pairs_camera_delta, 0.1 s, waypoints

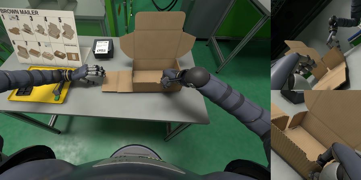R 145 -23 616, -12 53 84, -23 -84 50, 0, tips 17 39 124, 21 52 126, 7 49 124, -12 46 121, -27 49 109. L -196 -58 659, 78 25 58, -62 48 63, 75, tips 15 -2 125, 21 -92 126, 4 -92 125, -12 -93 122, -28 -94 107. Camera 1380, 0 -53 -85

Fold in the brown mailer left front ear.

R: position x=+0 y=-1 z=+0 rotation rx=+0.0 ry=+0.2 rz=+0.0 grip=+1 thumb thumb_x=+4 thumb_y=+39 thumb_z=-23 index index_x=-2 index_y=-25 index_z=-13 middle middle_x=-2 middle_y=-10 middle_z=-6 ring ring_x=+1 ring_y=-3 ring_z=-1 little little_x=+0 little_y=+0 little_z=+0 | L: position x=+0 y=+0 z=-1 rotation rx=+0.0 ry=-0.3 rz=+0.1 grip=+1 thumb thumb_x=+0 thumb_y=+1 thumb_z=+0 index index_x=+0 index_y=+0 index_z=+0 middle middle_x=+0 middle_y=+0 middle_z=+0 ring ring_x=+0 ring_y=+0 ring_z=+0 little little_x=+0 little_y=+0 little_z=+0
